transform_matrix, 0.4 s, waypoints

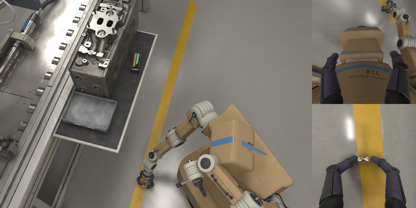R 455 -259 16, 30 23 -93, 60 -80 0, 33, tips 0 -24 146, 0 26 147. L 313 -24 664, -19 0 -98, 0 -100 0, 126, tips 0 75 146, 0 -74 147. Camera 681 193 2117, -25 -39 -88, -86 50 2
right matrix: 0.739 0.603 0.300 0.455 0.559 -0.797 0.228 -0.259 0.376 -0.001 -0.927 0.016; gripper: 0.033; thumb: 0.000 -0.024 0.146; index: 0.000 0.026 0.147
left matrix: 0.982 0.001 -0.188 0.313 0.001 -1.000 -0.001 -0.024 -0.188 0.001 -0.982 0.664; gripper: 0.126; thumb: 0.000 0.075 0.146; index: 0.000 -0.074 0.147

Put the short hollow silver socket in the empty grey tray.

right matrix: 0.735 0.610 0.296 0.453 0.565 -0.792 0.231 -0.258 0.376 -0.002 -0.927 0.024; gripper: 0.020; thumb: 0.000 -0.017 0.146; index: 0.000 0.019 0.147
